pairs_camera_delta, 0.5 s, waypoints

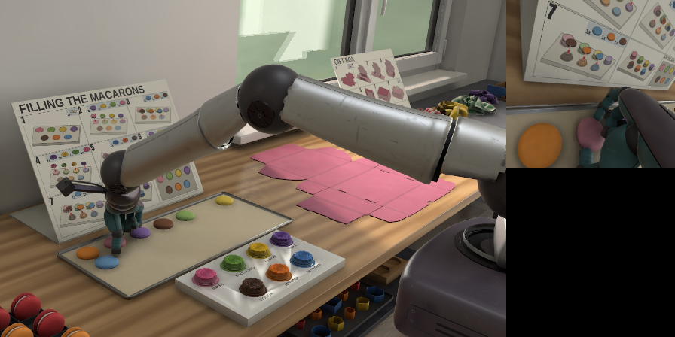R -282 160 1248, -7 94 34, -20 -35 91, 24, tips 17 20 106, 17 74 107, 7 43 70, -10 40 62, -21 40 56. Camera 599, 7 -94 -34

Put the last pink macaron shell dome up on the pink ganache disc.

position x=+6 y=-19 z=-10 rotation rx=+0.0 ry=+0.5 rz=+0.1 grip=-15 thumb thumb_x=+0 thumb_y=+2 thumb_z=+0 index index_x=+0 index_y=-3 index_z=+0 middle middle_x=+0 middle_y=+1 middle_z=-4 ring ring_x=+0 ring_y=+1 ring_z=-3 little little_x=+0 little_y=+1 little_z=-3
